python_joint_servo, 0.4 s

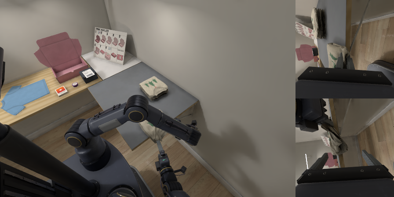R joints 51 63 29 133 97 32 -117, 363 -46 785, 40 88 -24, -10 -22 -97, 110. L joints -40 76 -7 64 -51 94 -129, 509 28 816, 11 81 -58, -7 -57 -82, 8. Torso joints 430. Base. Camera 146 -313 1582, 38 58 -73, 79 -61 -7
right.servo_j([0.896, 1.094, 0.514, 2.329, 1.692, 0.555, -2.042])
right.gripper.move(0.110)
left.servo_j([-0.705, 1.323, -0.114, 1.113, -0.895, 1.638, -2.249])
left.gripper.move(0.008)
torso.move(0.430)
base.move(0.000, 0.000, 0.000)

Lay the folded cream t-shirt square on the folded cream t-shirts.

right.servo_j([0.815, 1.122, 0.539, 2.306, 1.833, 0.551, -2.117])
left.servo_j([-0.704, 1.321, -0.112, 1.116, -0.894, 1.632, -2.249])
left.gripper.move(0.004)
